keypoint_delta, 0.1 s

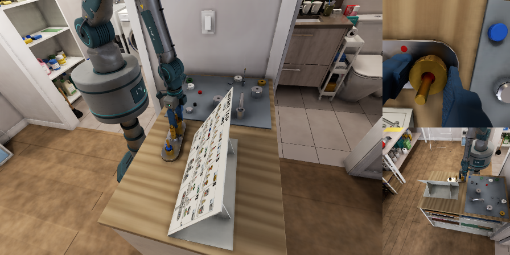R -102 571 645, 0 100 0, 43 0 91, 43. Base. Camera 615, -6 70 71, 100 8 0

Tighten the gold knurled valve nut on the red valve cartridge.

R504500498495501508507501489 B500500500
